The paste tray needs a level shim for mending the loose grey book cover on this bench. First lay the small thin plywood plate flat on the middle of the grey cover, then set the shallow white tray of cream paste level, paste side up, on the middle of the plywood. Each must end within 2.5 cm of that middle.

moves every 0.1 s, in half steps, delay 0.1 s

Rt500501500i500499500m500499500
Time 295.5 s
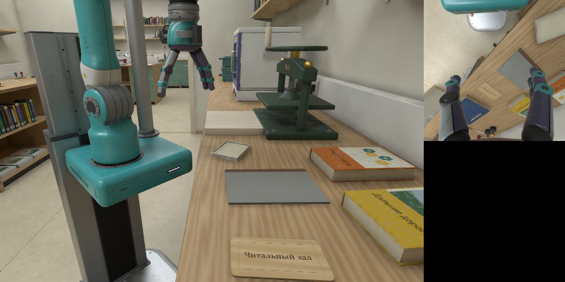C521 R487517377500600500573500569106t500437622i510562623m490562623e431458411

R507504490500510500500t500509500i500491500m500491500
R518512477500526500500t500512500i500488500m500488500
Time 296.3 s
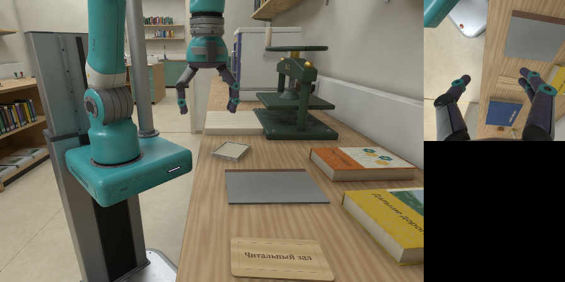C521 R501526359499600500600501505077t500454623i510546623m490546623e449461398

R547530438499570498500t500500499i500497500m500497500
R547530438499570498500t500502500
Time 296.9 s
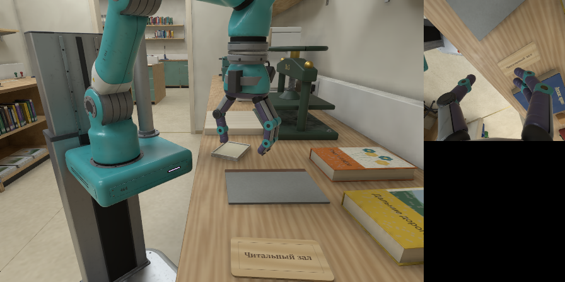C521 R516536340500600501573501432067t500459623i510540623m490540623e466474381

R542542442497570499500
R541546444497570499500
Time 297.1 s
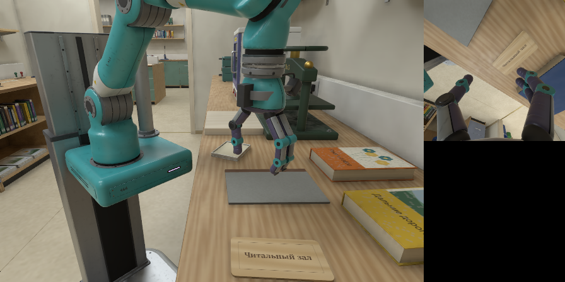C521 R520541333499600500553501415071t500457622i510543623m490543623e471480376

R540552447499570498500
R537558451499570498500
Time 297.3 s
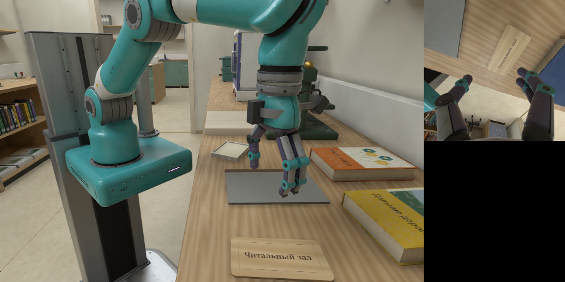C521 R525546328500600501529501404072t500457622i510543623m490543623e476488371

R530568460497562499500
R522582471497546499500
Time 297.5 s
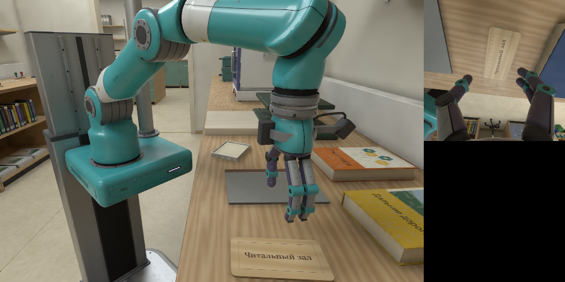C521 R528554323499600500505500400072t500457622i510543623m490543623e479496367

R514578483499526498500
R505560491
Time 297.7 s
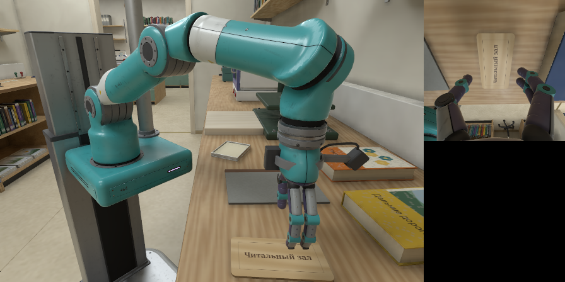C521 R530563321500600500494500400072t500456622i510543623m490543623e481501365

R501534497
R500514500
